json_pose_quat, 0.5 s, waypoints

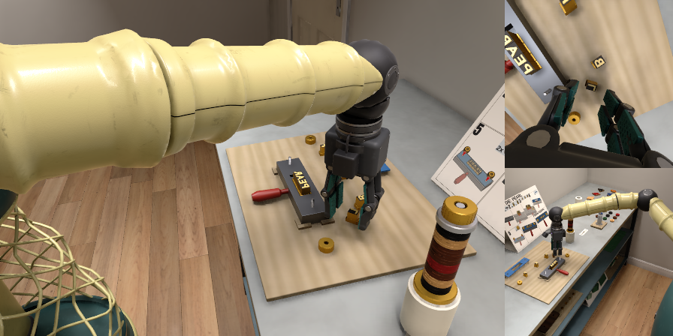R 883 -142 56, 0 0 -100, 82 -58 0, 46. Camera 747 -606 468, -4 82 -57, 100 -1 -8
{"arm": {"position": [0.883, -0.142, 0.056], "rotation": [0.001, 0.888, 0.460, 0.002], "gripper": 0.046}}

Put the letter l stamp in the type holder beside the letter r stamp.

{"arm": {"position": [0.881, -0.143, 0.037], "gripper": 0.024}}
